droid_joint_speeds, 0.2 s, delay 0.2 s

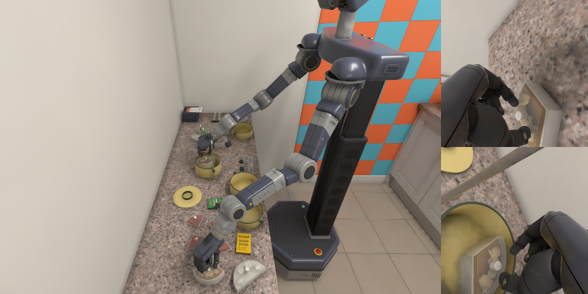R joints -3 46 -58 55 1 -61 32, 613 0 100, 12 -32 -94, 94 34 0, 15, tips 15 26 124, 15 68 126, 7 43 74, -10 40 66, -21 39 60. L joints 43 43 -16 38 -1 -39 -14, 554 601 62, -12 32 -94, -94 -34 0, 18, tips 16 -24 124, 15 -70 125, 6 -44 71, -10 -41 63, -21 -40 57. Torso joints 710. Base. Camera 474 1012 872, 4 -81 -58, -100 -3 -3

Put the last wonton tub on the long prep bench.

[0.00, 0.00, 0.00, 0.00, 0.00, 0.00, 0.00, 0.85, 0.000, 0.000, 0.000, 0.000, 0.000, 0.000, 0.000, 0.000, 0.000, 0.000, 0.000, 0.000, 0.000, 0.000, 0.000, 0.02, -0.05, 0.01, 0.45, 0.00, -0.39, -0.03, 0.81, -0.002, 0.006, 0.000, 0.001, -0.005, 0.000, 0.000, 0.000, 0.000, 0.000, 0.001, 0.005, 0.000, 0.000, 0.000, 0.000, 0.000, 0.000, 0.00]
